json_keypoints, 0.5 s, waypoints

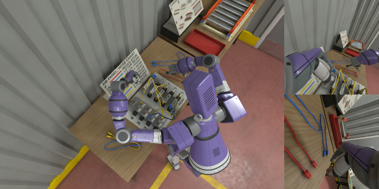R 493 -236 909, -51 -38 -77, 60 -80 0, 14, tips 15 27 124, 15 67 125, 7 43 74, -10 40 66. L 503 203 1192, -23 -64 -74, -94 34 0, 14, tips 15 -27 124, 15 -67 125, 7 -44 74, -10 -40 66. Base. Camera -108 487 2370, 39 -18 -90, -47 -88 -2
{"right": {"points": [554.0, -190.3, 1002.0, 483.0, -222.5, 909.2, 503.1, -249.5, 909.3], "thumb": [14.9, 26.7, 124.1], "index": [15.3, 67.2, 124.9], "middle": [6.5, 43.5, 73.9], "ring": [-9.8, 40.1, 66.0]}, "left": {"points": [531.0, 279.7, 1280.7, 487.5, 208.8, 1192.5, 519.4, 197.4, 1192.4], "thumb": [14.9, -26.7, 124.2], "index": [14.9, -67.1, 125.1], "middle": [6.5, -44.0, 74.0], "ring": [-9.8, -40.2, 65.9]}, "base": [0.0, 0.0, 0.000]}

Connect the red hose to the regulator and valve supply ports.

{"right": {"points": [554.4, -192.0, 925.4, 482.8, -221.4, 832.1, 502.8, -248.6, 831.4], "thumb": [15.3, 25.9, 124.2], "index": [15.2, 66.8, 124.9], "middle": [6.5, 43.6, 74.0]}, "left": {"points": [530.9, 279.8, 1280.6, 487.3, 209.0, 1192.5, 519.5, 197.4, 1192.5], "thumb": [14.8, -26.8, 124.2], "index": [14.8, -66.8, 125.1], "middle": [6.4, -44.0, 74.1], "ring": [-9.8, -40.2, 66.0]}, "base": [-0.2, 0.1, 0.000]}
